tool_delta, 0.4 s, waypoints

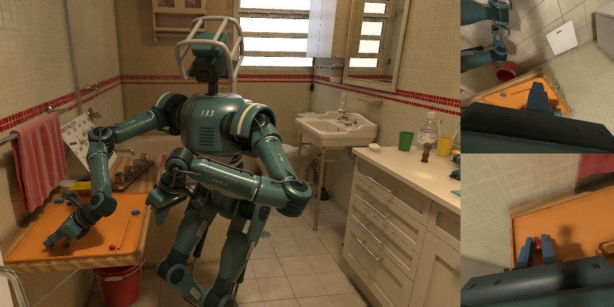R -542 555 852, -82 57 -4, -5 0 100, 17. L -191 453 800, -33 91 23, -57 0 -82, 0. Base. Camera 590, 0 30 95, 100 -2 0

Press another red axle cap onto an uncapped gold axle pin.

R527513460494483504492 B500500500
